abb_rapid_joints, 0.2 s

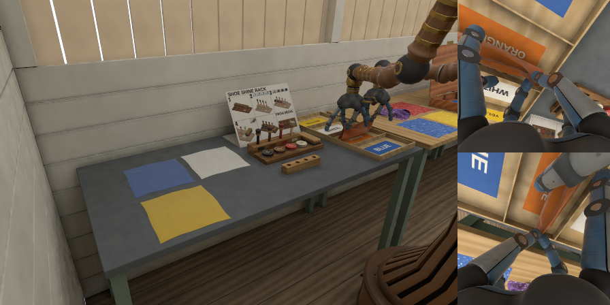R joints -9 8 4 80 0 -88 25, 594 -195 92, 0 1 -100, 94 -35 0, 0, tips 0 6 175, 129 0 171, 0 25 178, -115 0 177. L joints -17 17 -11 68 3 -85 9, 605 -2 89, 0 0 -100, -95 31 0, 0, tips 0 6 179, 116 0 177, 0 -14 179, -116 0 177. Torso joints 693. Base. Camera -357 1295 640, 78 -46 -42, -51 -86 -1
T_ROB_R: MoveAbsJ [-8.7,7.7,4.2,80.3,-0.3,-87.7,24.8], vmax, fine, tool0;
T_ROB_R: g_MoveTo 0.0;
T_ROB_R: Set_thumb [0.0,6.4,175.5];
T_ROB_R: Set_index [128.8,-0.2,171.3];
T_ROB_R: Set_middle [0.2,25.3,177.6];
T_ROB_R: Set_ring [-115.2,0.1,176.6];
T_ROB_L: MoveAbsJ [-17.0,16.9,-11.2,67.9,3.1,-84.6,9.4], vmax, fine, tool0;
T_ROB_L: g_MoveTo 0.4;
T_ROB_L: Set_thumb [0.0,6.1,179.4];
T_ROB_L: Set_index [116.2,-0.1,177.1];
T_ROB_L: Set_middle [0.4,-13.9,178.6];
T_ROB_L: Set_ring [-115.9,0.0,176.7];
Set_torso [692.9];
Set_base [0.0,0.0,0.0];

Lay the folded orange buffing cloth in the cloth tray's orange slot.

T_ROB_R: MoveAbsJ [-8.7,6.7,4.2,80.3,-0.2,-86.7,24.8], vmax, fine, tool0;
T_ROB_R: Set_thumb [0.0,15.1,169.7];
T_ROB_R: Set_index [129.4,-0.2,170.4];
T_ROB_R: Set_middle [0.3,5.1,166.4];
T_ROB_R: Set_ring [-115.7,0.1,176.9];
T_ROB_L: MoveAbsJ [-17.2,16.0,-11.3,68.1,3.0,-83.9,9.7], vmax, fine, tool0;
T_ROB_L: g_MoveTo 0.0;
T_ROB_L: Set_thumb [0.0,-4.6,172.9];
T_ROB_L: Set_index [115.8,-0.1,177.2];
T_ROB_L: Set_middle [-0.1,0.0,170.5];
T_ROB_L: Set_ring [-116.5,0.0,176.3];
Set_base [0.0,0.2,0.0];
